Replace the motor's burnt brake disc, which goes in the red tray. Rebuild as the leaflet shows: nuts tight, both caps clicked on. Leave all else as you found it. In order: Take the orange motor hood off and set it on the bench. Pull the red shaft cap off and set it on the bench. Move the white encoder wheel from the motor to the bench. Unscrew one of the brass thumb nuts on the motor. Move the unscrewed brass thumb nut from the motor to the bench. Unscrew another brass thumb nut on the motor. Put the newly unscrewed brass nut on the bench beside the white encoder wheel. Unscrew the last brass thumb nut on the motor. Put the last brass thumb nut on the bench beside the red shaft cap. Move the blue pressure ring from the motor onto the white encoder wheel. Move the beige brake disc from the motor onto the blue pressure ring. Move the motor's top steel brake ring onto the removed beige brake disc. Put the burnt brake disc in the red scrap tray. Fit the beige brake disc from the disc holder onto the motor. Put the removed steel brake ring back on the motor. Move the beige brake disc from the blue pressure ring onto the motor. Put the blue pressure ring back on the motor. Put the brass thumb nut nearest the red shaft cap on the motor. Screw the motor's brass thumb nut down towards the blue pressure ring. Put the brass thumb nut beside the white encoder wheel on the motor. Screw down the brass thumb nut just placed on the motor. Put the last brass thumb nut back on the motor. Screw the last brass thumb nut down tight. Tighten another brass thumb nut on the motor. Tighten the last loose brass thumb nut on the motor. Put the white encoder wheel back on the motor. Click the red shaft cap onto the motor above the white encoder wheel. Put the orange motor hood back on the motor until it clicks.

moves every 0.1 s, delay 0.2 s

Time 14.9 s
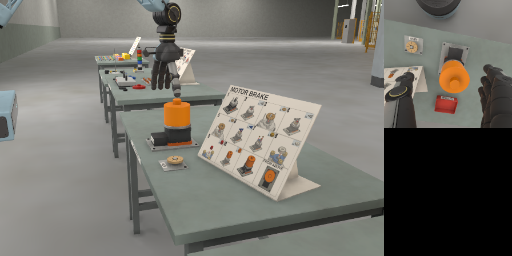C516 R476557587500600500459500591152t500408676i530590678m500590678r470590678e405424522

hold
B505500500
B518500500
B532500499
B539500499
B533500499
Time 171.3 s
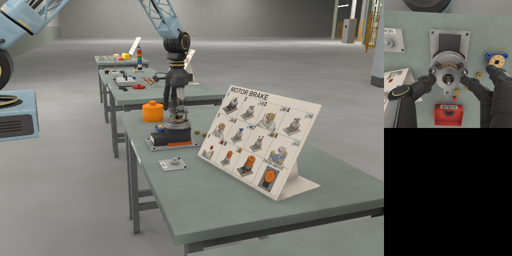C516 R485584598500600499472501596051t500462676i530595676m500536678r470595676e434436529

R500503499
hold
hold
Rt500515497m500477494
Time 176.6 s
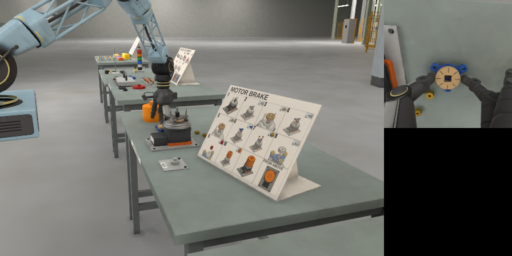C516 R467610642500600500471500596057t500458676i530625657m500539678r470622660e435462564

Rt500511498i500495504m500482496r500499500
Rt500518495i500493506m500472491r500495504
Rt500519495i500493506m500470490r500493506
R500498500t500521494i500492506m500469490r500494505
R500489499i500492506r500495503
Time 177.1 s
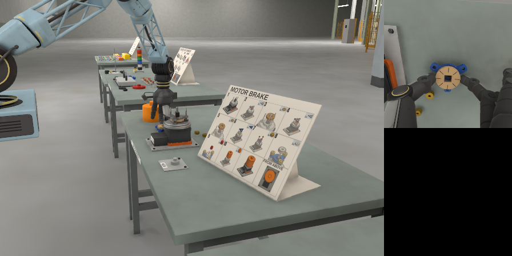C516 R467610642500600500471500596052t500461676i530621660m500536678r470617663e435462564

R501480499i500492506r500495503
R501483499t500520495i500492505
R500493500i500492505r500502499
hold
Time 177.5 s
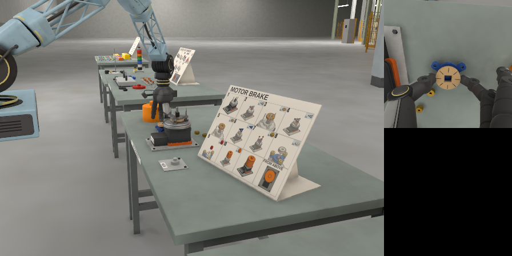C516 R468606642500600500471500596051t500462676i530612667m500536678r470607671e434459563

Ri500493504r500504497
R500497499
R499483499
R499466497
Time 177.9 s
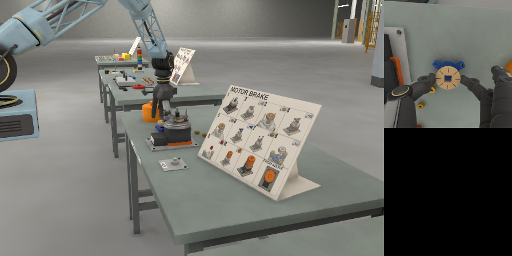C516 R468604642500600500471500596051t500462676i530604672m500536678r470606671e434458562

R503447489i500498501
R509440478
R516442465
R519451455
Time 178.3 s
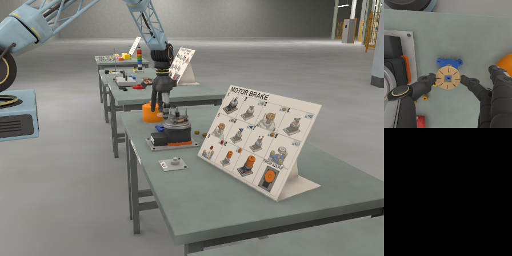C516 R467592640500600500471500596051t500462676i530600675m500536678r470602674e431451557

R524465445
R526477439e502477455
R527491438
R525500443
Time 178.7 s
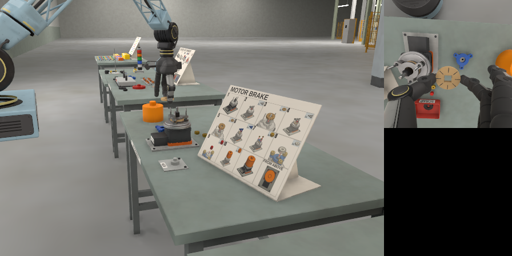C516 R475572623501600500471500596051t500462676i530599675m500536678r470602674e428436540

R518508458
R510510474
R504507489
R501503496
